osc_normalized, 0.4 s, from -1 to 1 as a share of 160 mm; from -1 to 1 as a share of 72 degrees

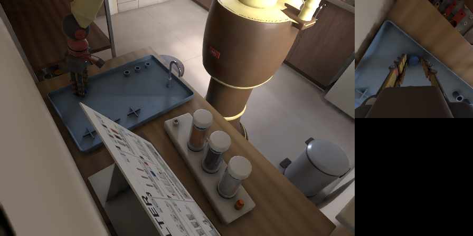R 735 -184 31, 11 -12 -99, -73 -68 0, 44. Base. Camera 873 583 720, -42 -48 -77, -81 58 8

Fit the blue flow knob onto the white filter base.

[-0.003, -0.003, 0.001, 0.000, 0.002, 0.000, 0.71, 0.000, 0.000, 0.000]
